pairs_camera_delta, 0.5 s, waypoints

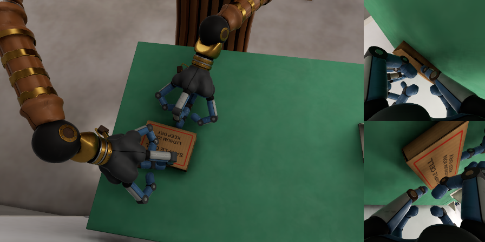R -58 122 645, 62 30 73, 79 -22 -58, 15, tips 0 0 178, 34 0 133, 0 35 132, -34 0 132. L -6 8 724, -33 90 29, 28 -20 94, 13, tips 0 -2 178, 34 0 132, 0 -34 132, -34 0 132. Base. Camera 708, -3 -38 -93

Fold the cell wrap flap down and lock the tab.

R: position x=+0 y=+8 z=+13 rotation rx=-0.1 ry=-0.1 rz=+0.1 grip=+1 index index_x=+0 index_y=+0 index_z=+0 middle middle_x=+0 middle_y=+0 middle_z=+0 ring ring_x=+0 ring_y=+0 ring_z=+1 | L: position x=+0 y=+1 z=+0 grip=+1 thumb thumb_x=+0 thumb_y=+1 thumb_z=+0 index index_x=+1 index_y=+0 index_z=+0 middle middle_x=+0 middle_y=+0 middle_z=+0 ring ring_x=+0 ring_y=+0 ring_z=+0 | base forward=+0 left=+0 turn_left=+0.0
